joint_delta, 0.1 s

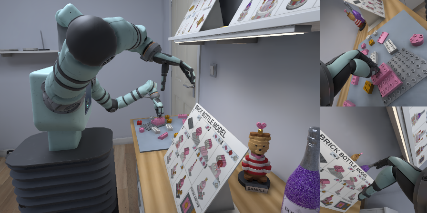R joints 121 87 -81 135 -148 123 -141, 413 -265 384, 16 -27 -95, 93 -27 24, 81, tips 13 -10 103, 18 89 104, 3 89 105. L joints 24 38 7 98 109 -117 -9, 461 314 73, 0 0 -100, -45 89 0, 0, tips 11 -40 103, 17 -39 104, 3 -39 104. Torso joints 273. Base. Camera 228 -883 504, 19 94 -29, 98 -20 -2

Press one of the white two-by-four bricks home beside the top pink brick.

R499500500501500500501500t500500500 L516515488499525491508500t502512503i501486503m500485503 B500500500
